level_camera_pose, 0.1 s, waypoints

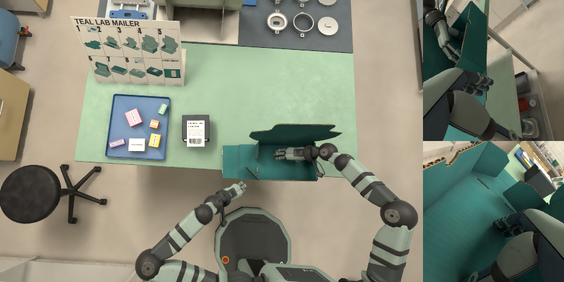R 355 1090 112, -5 99 -9, -98 -3 17, 81, tips 12 -10 103, 18 88 105, 3 90 105, -11 90 102. L 111 1072 -37, 0 100 1, -89 1 -46, 81, tips 12 10 103, 17 -90 104, 4 -90 105, -11 -90 102. Base. Camera 1964, 1 98 18, 100 -1 0
R589773278495599491402497517081t500500500i500500500m500500500r500500500 L528768241500600501411501454081t500500500i500500500m500500500r500500500 B500500500

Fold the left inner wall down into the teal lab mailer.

R589775278499599490401501517081t500500501i500501500m497502501 L529769243501600500411501454081m500499500r500501500
